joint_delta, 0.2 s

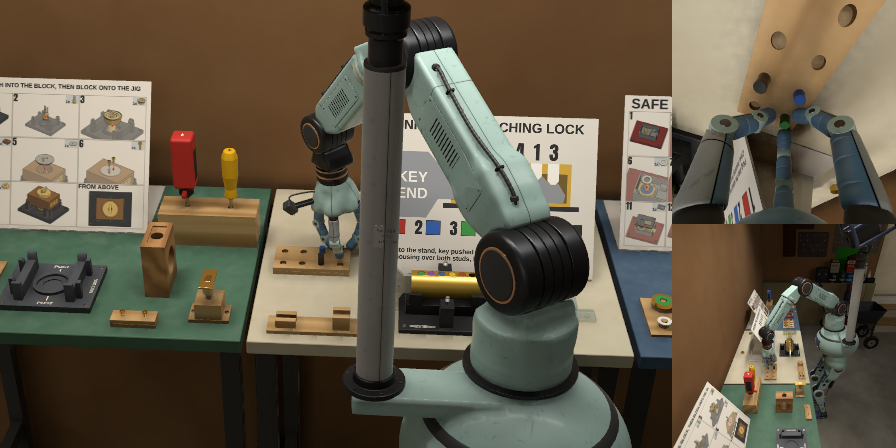R joints -33 50 86 -11 44 45, 476 290 31, 0 -10 -99, 100 -7 1, 22, tips 0 -19 146, 16 10 146, -16 9 146. Torso joints 318. Base. Camera -1268 193 1163, 85 5 -53, 7 -100 1

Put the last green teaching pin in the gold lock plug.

R501501499500500499493t500504500i497498500m503498500
